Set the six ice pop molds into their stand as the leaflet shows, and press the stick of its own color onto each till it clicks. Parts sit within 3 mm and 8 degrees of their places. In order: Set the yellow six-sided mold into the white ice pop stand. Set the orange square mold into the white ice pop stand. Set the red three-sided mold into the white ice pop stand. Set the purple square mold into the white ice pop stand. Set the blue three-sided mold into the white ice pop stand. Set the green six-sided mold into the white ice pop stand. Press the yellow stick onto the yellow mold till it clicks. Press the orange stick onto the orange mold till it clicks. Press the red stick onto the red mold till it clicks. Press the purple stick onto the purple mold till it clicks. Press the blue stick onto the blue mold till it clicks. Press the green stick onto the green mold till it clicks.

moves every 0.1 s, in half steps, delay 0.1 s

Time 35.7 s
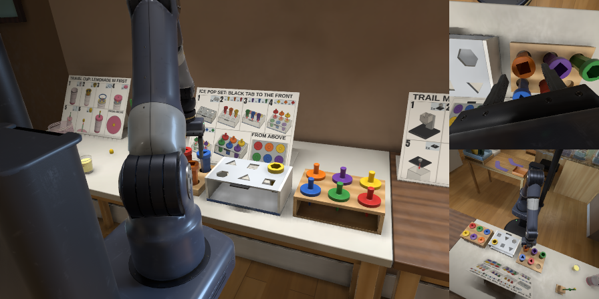C525 R462618484500600500400500508066e463500425

hold
R503522498
R504542499
R504542499
R502532499
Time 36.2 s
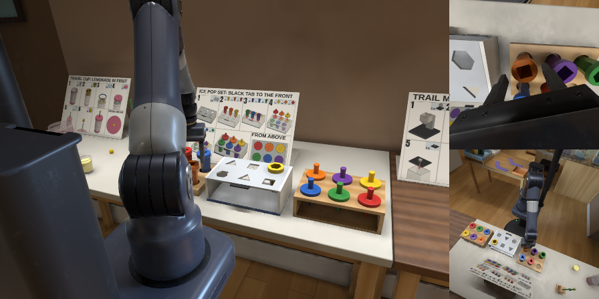C525 R463624484500600499400500508066e463502428

R500516497
hold
hold
R500498497500500500473
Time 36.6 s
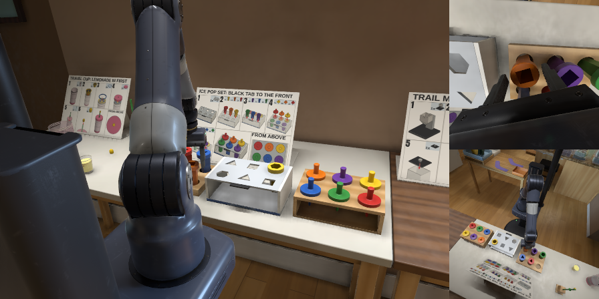C525 R463627484500600500400500508066e463504430

hold
hold
hold
hold
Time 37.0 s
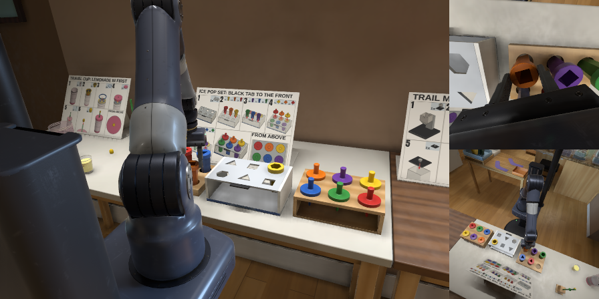C525 R462627484500600499400500508051e463504430

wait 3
R502472499
R505442496
R519418496502508499500
R540408493500514500500
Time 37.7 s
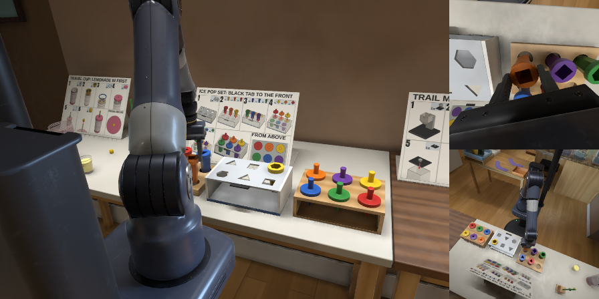C525 R463620484500600500400500508051e463501427

R565418490500518500500
R585438487500518500500
R597462486500518500500
R601482485500518500500
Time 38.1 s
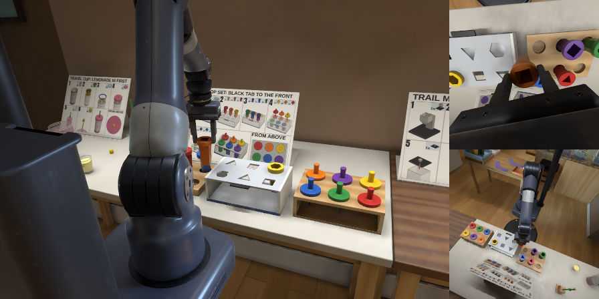C525 R478604482500600500402500521051e468494416

R607494486500520500500
R609498487500520500500
R601500488499518498500
R587502490500516497500
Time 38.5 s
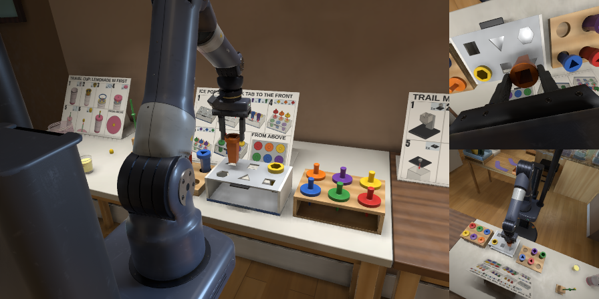C525 R501603480499600500406499535051e477495414

R566504491500510497500
R546506491
R522504493
hold
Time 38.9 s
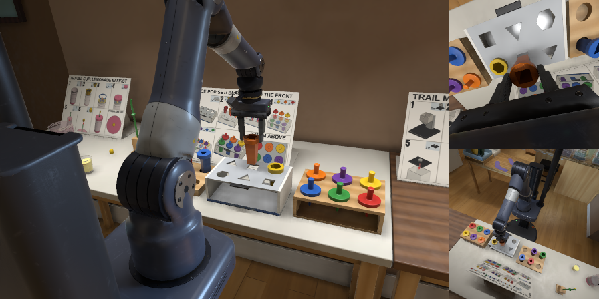C525 R514604478500600500409500541051e484496415

hold
hold
hold
R501506502
R501516502501502502500
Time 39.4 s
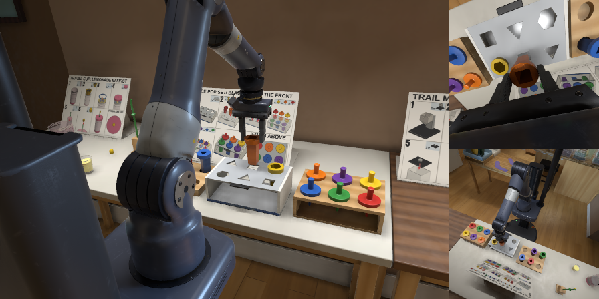C525 R514604478500600500409500541051e484497415

R500524500
R499530498
R499542498
R499552498
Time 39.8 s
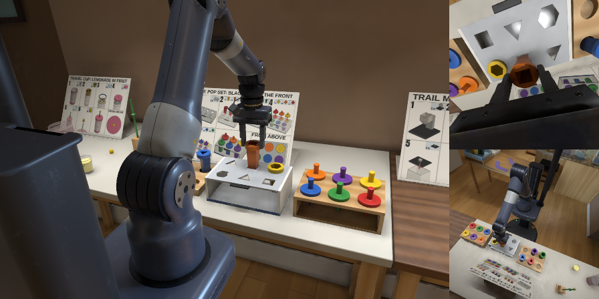C525 R514610478500600500409500542051e485498418

R500556497
R499556496
R502544496
R503532498
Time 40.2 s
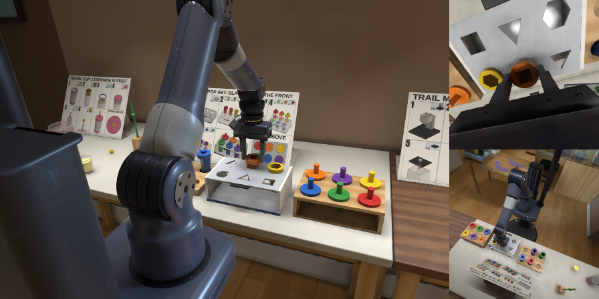C525 R514622478500600500409500542051e488503423

R503522498
R503512498
R503504498499500498500
hold
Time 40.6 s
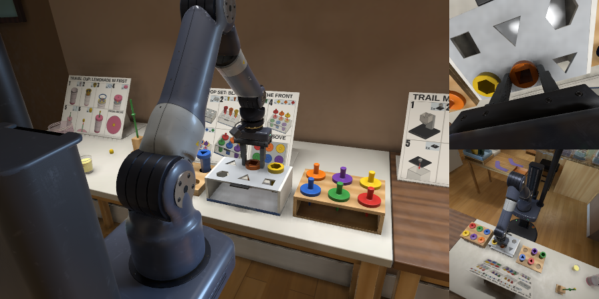C525 R514626478499600500409499542051e489506426

hold
R503500498500500500515
hold
hold
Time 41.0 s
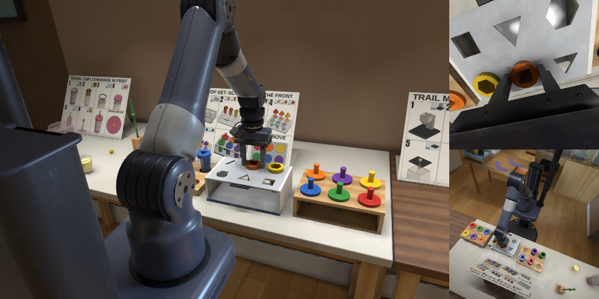C525 R514627478500600500409500542058e489506426

hold
R497486502
R491464504
R469458515500492500500
